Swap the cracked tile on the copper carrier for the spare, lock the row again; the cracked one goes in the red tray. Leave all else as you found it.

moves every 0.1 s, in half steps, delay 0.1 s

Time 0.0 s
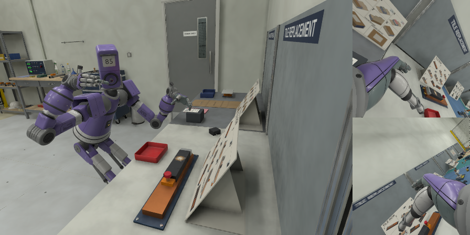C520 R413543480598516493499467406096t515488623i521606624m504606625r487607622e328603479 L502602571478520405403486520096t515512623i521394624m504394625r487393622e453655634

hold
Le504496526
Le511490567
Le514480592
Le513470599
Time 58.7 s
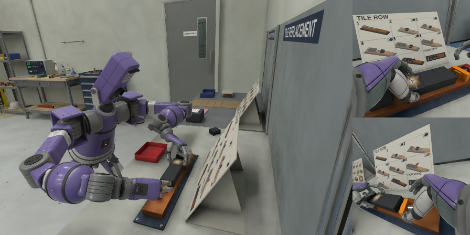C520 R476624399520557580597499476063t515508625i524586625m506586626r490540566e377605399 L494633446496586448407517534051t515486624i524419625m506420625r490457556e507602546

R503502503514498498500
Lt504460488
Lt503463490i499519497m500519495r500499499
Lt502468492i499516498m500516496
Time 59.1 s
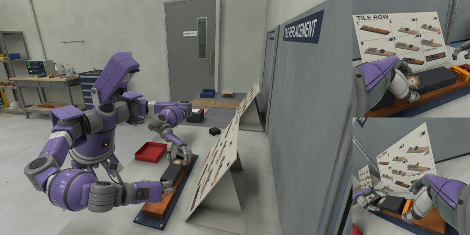C520 R477624400519550585597500478063t515508625i524586625m506586626r490540566e379607399 L494633446496586448407516534050t515485624i523420625m506421625r490457556e507602546

Lt502475495i500512499m500513497
Lt501481497i500509499m500510498
Lt501484498i500508499m500508498
Lt500486498i499507499m500507498
Lt501482497i499508499m500509498
R499506504 Lt502472495i499513499m500514497r500501501
R501520510 Lt503460489i499520497m500520494
R503532516 Lt503458487i499521496m499521493
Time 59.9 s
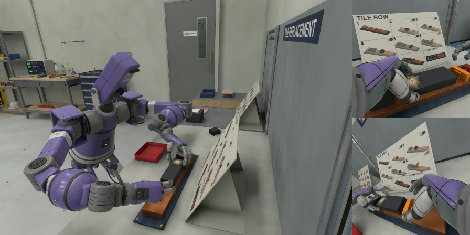C520 R477625401520550584597500478063t515508625i524586625m506586626r490540566e379607399 L494633446496586448407517534051t515486624i523419625m506421625r490457556e507602546

R504534520 Lt503459487
R504530518 Lt503462489i498520497m499520495r500499499
R502524518 Lt502465491i499517497m500518495
R502516514 Lt502471493i499514498m500515496
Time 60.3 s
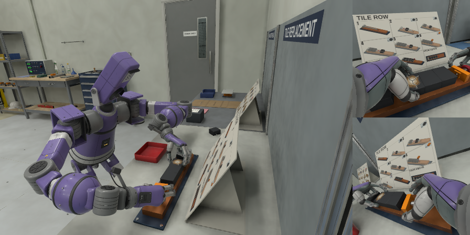C520 R477633405519550584597500478063t515508625i524586625m506586626r490540566e377611400 L494633446496586448407516534050t515485624i524420625m506421625r490457556e507602546

Lt501478496i499511499m500511497
R501502502 Lt500483497i499508499m500509498
Rt500502500i500497500m500497500 Lt500486498i500507499m500508498
Rt500508500i500491500m500491500 Lt500485498
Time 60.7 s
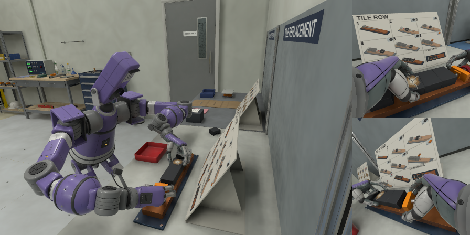C520 R478634406520550584597500478062t515508625i524585625m506585626r490540566e377612400 L494633446496586448407516534052t515486624i523419625m506420625r490456555e507602546

Rt500511500i500488500m500488500 Lt501478496i500511499m500511497
Rt500505499i500497500m500498499 Lt502466492i499516498m500517496r500501501
Rt502522496i499490499m500490497r500501498 Lt503459488i498520497m500520494
Rt504543486i498480495m500480493r500500497
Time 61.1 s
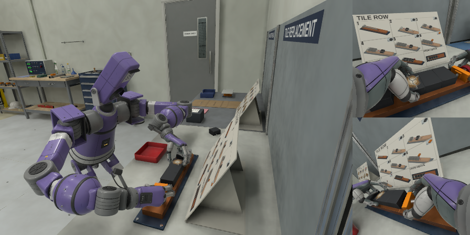C520 R478634406520550584597500478048t515515624i524578625m506578625r490540566e377612400 L494633446496586448407516534051t515486624i524420625m506421625r490457556e507602546

Rt506553476i497471491m499472489r500500497 Lt503461488m499520494
Rt506551477i497472492m499473490r500500497 Lt502464490i499518497m499518495r500499499
Rt506550478i497471492m499472490r500500497 Lt502469493i499515498m499516496
Rt505545482i498475494m500476492r500500497 Lt501474495i499513499m500513497
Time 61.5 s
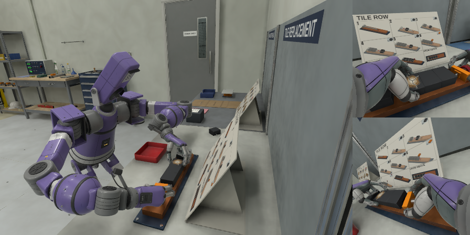C520 R478634406520550584597500478043t515518624i523576625m506577625r490540562e377612400 L494633446496586448407516534050t515485624i524420625m506421625r490457556e507602546

Rt504538487i499479495m499480494r500501497 Lt501480497i499510499m500511498
R500496500t503530492i499483497m499484496r500501497 Lt500485498i500507499m500508498
R500482500t502522495i499488498m499488497r500501497 Lt500486498m500507498
R499468498498500501500t501513498i499492499m500492499 Lt501481497i500509499m500510498
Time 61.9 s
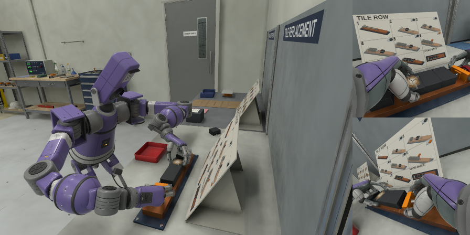C520 R478633406519550584597500478044t515517624i524576625m506577625r490541558e377611400 L494633446496586448407516534052t515487624i524419625m506420625r490456555e507602546

R498462492492500502500t501508499i500494499m500495499r500501498 Lt502471494i499514498m500515496r500501501
R493464483485502505500t501507499i500495499 Lt503460488i498520497m499520494
R487472473477502507500t501513498i500493499m500493498r500501500 Lt503459488m499520494
R485480465469502508500t502522496i499490499m500490498 Lt503460488
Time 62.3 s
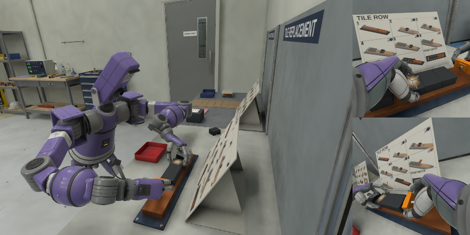C520 R477626403519557580597500477046t515515625i524576625m506576625r490542556e376607399 L494633446496586448407516534050t515486624i523420625m506421625r490457556e507602546

R483484461465504509500t503534491i498484497m500484495r500500501e490454495 Lt503463489r500499499
R484484463466504511500t504541486i498480495m499480493 Lt502467492i499516498m500517496
R483482461466504511500t504539488m499481494 Lt501473494i500514498m500514496
R483484461463502510500t503536489i498481496r500500499 Lt501478496i500511499m500512497
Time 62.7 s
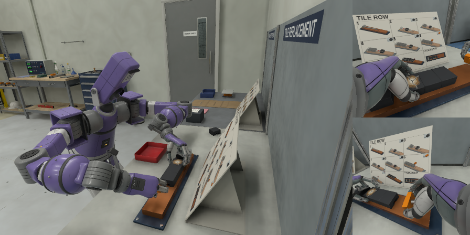C520 R473623395516576563597502474044t515517624i524576625m506576625r490543557e374598398 L494633446496586448407516534051t515485624i523419626m506421625r490456555e507602546

R483484461463502510500t503532491i498483496m500484495 Lt500482497i500509499m500510498
R484484463464504512500t502526494i499487498m500487497r500501499 Lt500485498i499508499m500509498
R483484461464504512500t501519496i499490498m500490497 Lt500483498
R483484461463502510500t501515498i500492499m500492498 Lt501476496i499512499m500512497
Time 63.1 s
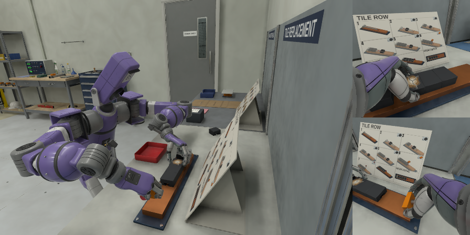C520 R469620385510591540596502471044t515517625i524576625m506576626r490543556e373591398 L494633446496585448407516534052t515487624i524419625m506421625r490456555e507602546

R484484463463502510500t501512498i500493499m500494498 Lt502465491i499517497m500517495r500501501
R486486463464504512500t501514498m500493498 Lt503461489i499519497m500520494
R484486463464504512500t501521496i499490498m500491497e495472504
R484486463466502511500t502529493i498486497m499486496e493474504 Lt502463490m499519494
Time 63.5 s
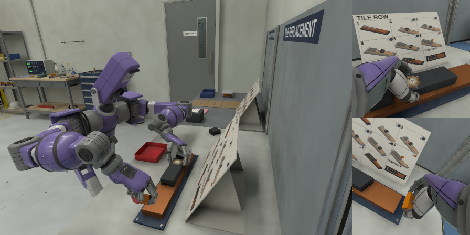C520 R465618376503599515595502469045t515516624i524576625m507576625r490543555e372586399 L494633446496586448407516534050t515486624i524420625m507421625r490457556e507602546

R484486463465502509500t503533491i498484496m499484495e490480503 Lt502466491i498517497m499517495r500499499
R485490467467502509500t503534491i498484497e494484502 Lt501471494i499514498m499515496
R490490474473502509500t503533491 Lt501476496i499512499m500512497
R492494482481502506500t503532492 Lt501479496i500510499m500511497
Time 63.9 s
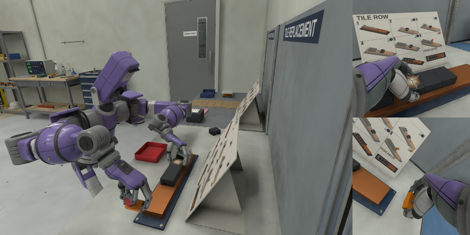C520 R462615368496599490594500467044t515516624i524575625m506576625r490543555e370582399 L494633446496585448407516534051t515486624i524420625m506421625r490456555e507602546

Rt503529493i499486497m500486496 Lt500481497i500509499m500510498
R497500497t502525495i499487498m500488497
Rt502522495i499489498m500489497 Lt501473494i499513498m500514496
R500500500t502520496i499490498m499490497 Lt502467492i498517498m499517495
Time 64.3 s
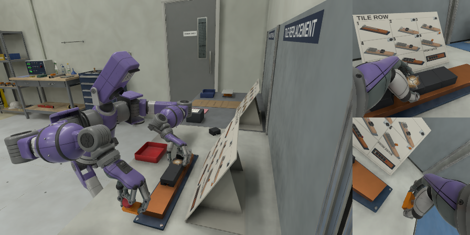C520 R461615366494599484594500466044t515516624i524575625m507576625r490543555e370581399 L494633446496586448407516534051t515486624i524420625m506421625r490456555e507602546

Rt502518497i499491499m499491498 Lt502464491i498518497m499518495
Rt502520496i499490498
Rt502525495i499488498m500488497 Lt502465491i499517497
Rt502527494i499486497m500487496 Lt502468492i499516497m500517495
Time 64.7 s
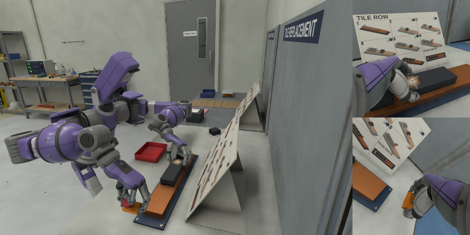C520 R461615366494599484594500466045t515516624i524576625m506576626r490543555e370581399 L494633446496586448407516534051t515486624i523420625m506421625r490456555e507602546

Rt502530493i498485497m500486496 L499500496t502471494i499514498m500515496
Rt502529493m499486496 L493500483t501473494i499513498m500514496
L488500468t501475495i500512499m500513497
Rt502528493i499486497 L483500453t502476496
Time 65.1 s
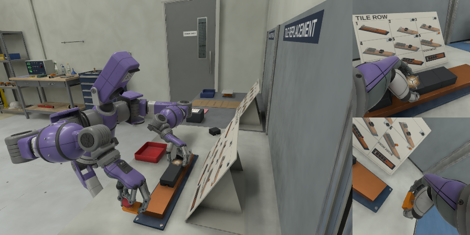C520 R461615366494599484594500466044t515516624i524575625m506575625r490543555e370581399 L493633444496586448407516533051t514486624i523420625m506421625r490456555e507602545

L480500444i500511499
Rt502527494m500487496 L477500440e489498434
Rt502526494i499487497 L476500438m500512497e487496435
Rt502525495i499488498m500488497 L477500440t502472494i499513498m500514496e484498438
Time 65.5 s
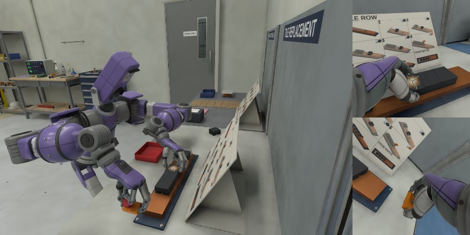C520 R461615366494599484594500466044t515516624i524575625m506575625r490543555e370581399 L488633431496586449407516534051t515486624i524420626m506421625r490456555e505602529

Rt502524495m500489497 L477500442t503470493i499514498m500515496
Rt502523495i499489498 L479500442t503468493i499515498m499516496
Rt502522496m499490497 L480500444t503467492m499517495
L483500455t503468492
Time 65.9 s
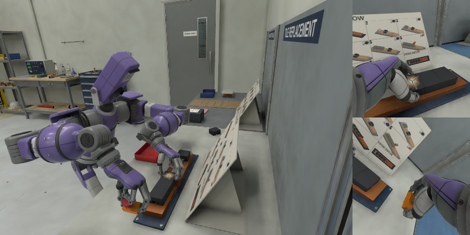C520 R461615366494599484594500466044t515516624i524575625m507576625r490543555e370581399 L485633420496586449407516534051t514486624i524420626m506421625r490456555e502602520

L487500466t503469493m500516496
Rt502524495i498488498m500489497 L494496483t503470494i499514498m500515496
Rt502526495m500488497 L499490496t503472494i499513498e499488496
Ri499487498 L501470504t503474495i499512499m500513497e503476501
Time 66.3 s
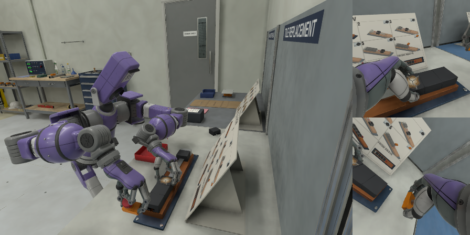C520 R461615366494599484594500466044t515516624i524575625m506575625r490543555e370581399 L482632414496586449407516534051t514486624i524420625m506421625r490456555e498603513

Rt502527494 L501450508500502500500t503477496i499510499m500512497
L497442522500510500500t502479496m499511497
Rt501525494 L491446538500520500500t502480497i499509499
Rt501524495i498488498 L484466554500530500500t502478496i499510498
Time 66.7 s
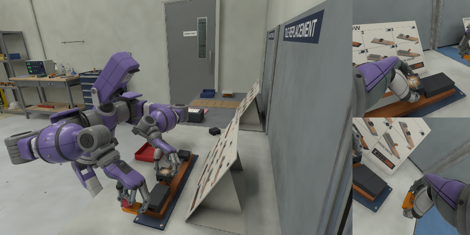C520 R461615366494599484594500466044t515516625i524576626m506576626r490543555e370581399 L482623417494586449409517538051t515486624i524420626m506421625r490456555e500598515

Rm499489497 L480486563500536500500t502472494i499513498m500513496e528496579
Rt502523496 L479500566500538500500t502468493i499514498m500515496e526504588
R500500500498500501500t502522496i499488498 L479500566500540500500t503465492i499516498m500516496e520504588
L477500566501540502500t503465491e513504586
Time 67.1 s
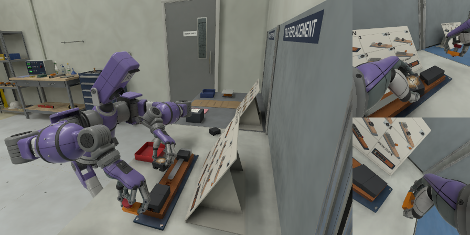C520 R461615366494599484594500466044t515516625i523576626m506576626r490543555e370581399 L477620431482585451422517560051t515486624i524420625m506421625r490456555e505597531

Rt502524495 L477500566501538502500t503466492e509502587
L479500564500538500500t502469493i499514498m499515496
L479500566500540500500t502471493i499513498m499514496
L479500564501540502500t502474495i499512499m500512497
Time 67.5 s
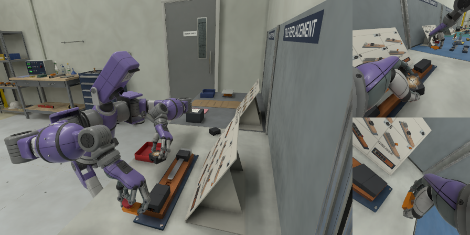C520 R461615366494598484594500466044t515516625i524576626m506576626r490543555e370581399 L472620445469586459442518580051t515486625i524420625m506421625r490456555e507597549

L479500564501538502500t502476496i499511499
R500498500 L479500564501540502500t502478496i499510499m500511498
L479500564501540502500
L480498561500538500500
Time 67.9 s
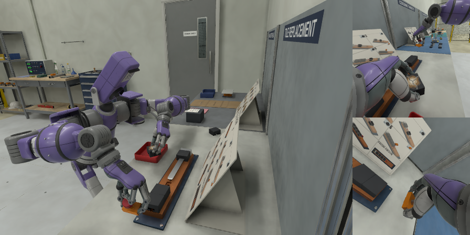C520 R461615366494598484594500466044t515516625i524576626m506576626r490543555e370581399 L467620459458585469467517593051t515486625i524420626m506421625r490456555e506598564

L479498564500538500500t502474495i499512499m500513497
L477500564501540502500t502471494i499513498m500514496
L476500562501540502500i499514498m499515496
L478500562501538502500
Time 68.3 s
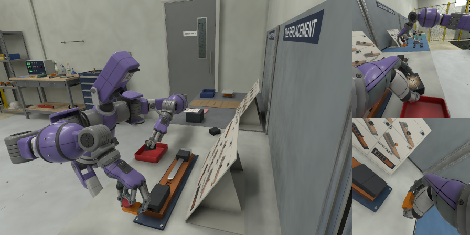C520 R461615366494598484594500466044t515516625i524576626m506576626r490543555e370581399 L461620475451585483498518598051t515486624i524420625m506421625r490456555e502599578

L478504562501538502500
L480516555500534500500
Rt501524495 L484530541502528499500
L491540524503516501500t502472494i499513498m500514496
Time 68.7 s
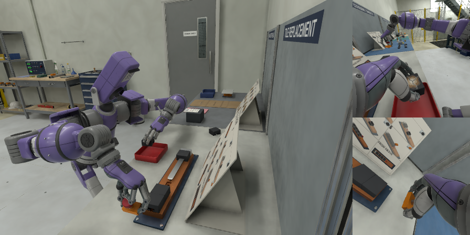C520 R461615366494598484594500466044t515516625i524576626m506576626r490543555e370581399 L457622486449586494519518596051t515486625i523420625m506421625r490456555e499600583

L498544507
L501530502
Le500496500
hold
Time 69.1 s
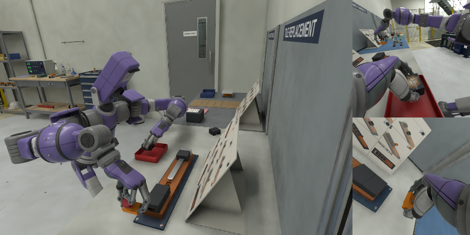C520 R461615366494598484594500466044t515516625i524576626m506576626r490543555e370581399 L456629488448585497524518596051t515486624i523420625m506421625r490456555e498603584

hold
hold
L500502500
L501514502
L501528504
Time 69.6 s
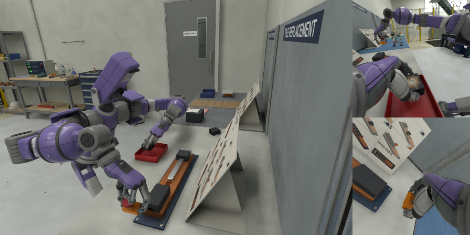C520 R461615366494598484594500466044t515516625i524576626m506576626r490543555e370581399 L456629488448585497524518596051t515486624i523420625m506421625r490456555e498602585

L501538504
L501538502
L500530500
L500522500t501479497i500509499m500510498
